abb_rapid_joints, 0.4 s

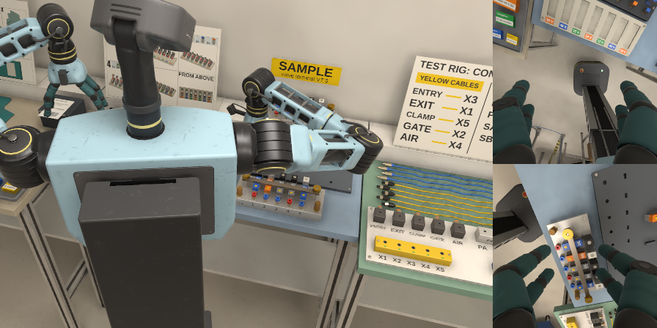R joints 35 63 -38 127 -107 103 -94, 380 -258 163, 0 0 -100, 82 -57 0, 60, tips 18 -38 131, 19 38 131, -19 38 131, -19 -38 131. L joints 104 60 -77 124 -70 106 -23, 362 204 341, 0 0 -100, 0 -100 0, 112, tips 19 66 131, 19 -66 131, -19 -66 131, -19 66 131. Torso joints 797. Base. Camera -620 -89 992, 75 -11 -66, -11 -99 4
T_ROB_R: MoveAbsJ [35.5,63.2,-37.8,126.9,-107.3,103.3,-94.2], vmax, fine, tool0;
T_ROB_R: g_MoveTo 59.7;
T_ROB_R: Set_thumb [18.5,-38.1,130.9];
T_ROB_R: Set_index [18.6,37.8,131.0];
T_ROB_R: Set_middle [-18.6,37.7,131.1];
T_ROB_R: Set_ring [-18.6,-37.6,131.5];
T_ROB_L: MoveAbsJ [104.2,60.4,-77.5,124.1,-69.7,106.2,-22.6], vmax, fine, tool0;
T_ROB_L: g_MoveTo 111.7;
T_ROB_L: Set_thumb [18.6,66.1,131.0];
T_ROB_L: Set_index [18.6,-66.1,131.0];
T_ROB_L: Set_middle [-18.6,-66.1,131.0];
T_ROB_L: Set_ring [-18.6,66.1,131.0];
Set_torso [796.8];
Set_base [0.0,0.0,0.0];

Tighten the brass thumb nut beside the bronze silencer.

Stop;
